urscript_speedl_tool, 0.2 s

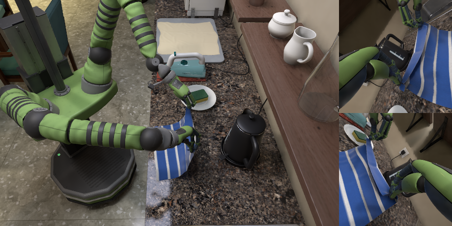R 96 837 536, 41 91 -3, 65 -27 71, 0, tips 15 36 146, 23 48 143, 6 50 143. L 95 838 773, 41 91 4, -66 27 70, 0, tips 14 -38 145, 22 -42 143, 6 -45 144. Camera 991, 1 76 65, 100 -1 0

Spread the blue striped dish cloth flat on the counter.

speedl(in_tool([-0.030, 0.037, 0.053, -0.05, -0.04, -0.01]), a=5) # right
rq_move(255) # right
set_thumb([0.000, 0.000, 0.000]) # right
set_index([0.000, 0.000, 0.000]) # right
set_middle([0.000, 0.000, 0.000]) # right
speedl(in_tool([-0.031, -0.036, 0.055, 0.04, -0.04, 0.00]), a=5) # left
rq_move(255) # left
set_thumb([0.000, 0.000, 0.000]) # left
set_index([0.000, 0.000, 0.000]) # left
set_middle([0.000, 0.000, 0.000]) # left
